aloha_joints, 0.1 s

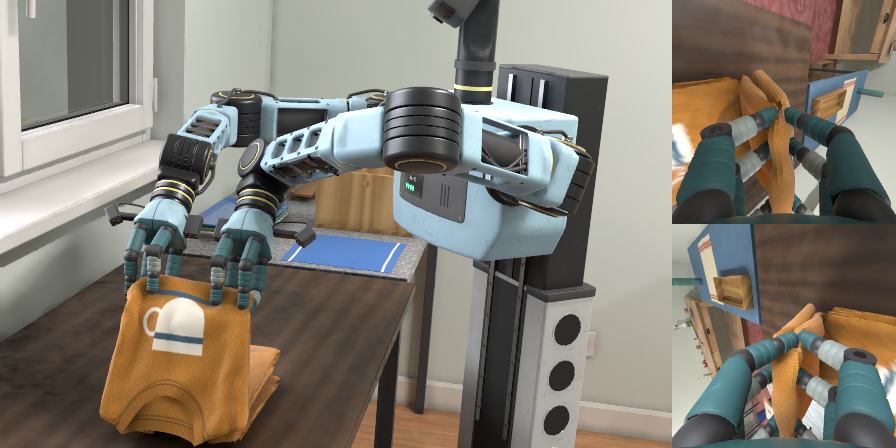R joints 91 22 -94 84 -99 41 14, 611 64 188, 45 57 -69, -42 -54 -72, 0, tips 18 7 127, 19 21 129, -19 9 126, -19 -11 127. L joints 110 18 -113 103 -109 102 134, 513 143 188, 45 57 -69, 43 54 72, 2, tips 18 6 129, 19 -12 128, -19 -12 128, -19 8 130. Torso joints 650. Base. Camera 933 1240 602, -45 -86 -25, -89 45 6
[1.915, 0.308, -1.972, 1.803, -1.898, 1.782, 2.331, 0.02, 0.018, 0.006, 0.129, 0.019, -0.012, 0.128, -0.019, -0.012, 0.128, -0.019, 0.008, 0.130, 1.590, 0.393, -1.644, 1.457, -1.729, 0.709, 0.245, 0.00, 0.018, 0.007, 0.127, 0.019, 0.021, 0.129, -0.019, 0.009, 0.126, -0.019, -0.011, 0.127, 0.650, 0.000, 0.000, 0.000]

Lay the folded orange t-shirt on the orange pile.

[1.884, 0.251, -1.978, 1.803, -1.907, 1.801, 2.397, 0.00, 0.019, -0.015, 0.117, 0.019, 0.016, 0.111, -0.019, 0.015, 0.112, -0.019, -0.022, 0.108, 1.567, 0.465, -1.663, 1.547, -1.784, 0.669, 0.288, 0.00, 0.018, 0.022, 0.116, 0.019, -0.011, 0.114, -0.019, -0.007, 0.117, -0.019, 0.007, 0.117, 0.650, 0.000, 0.000, 0.000]
